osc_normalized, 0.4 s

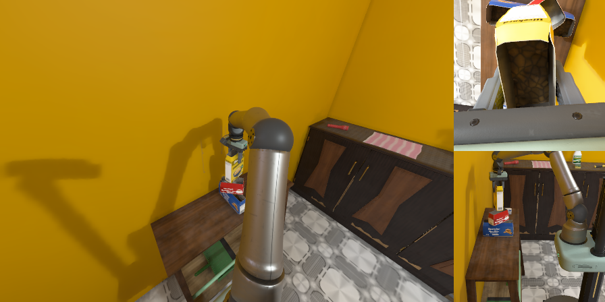R 501 -326 1057, 0 0 -100, 97 25 0, 47. Base. Camera 4 97 1536, 67 -50 -55, -60 -80 0

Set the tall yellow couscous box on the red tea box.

[0.018, 0.083, -0.049, 0.003, 0.005, 0.005, 0.28, 0.000, 0.000, 0.000]
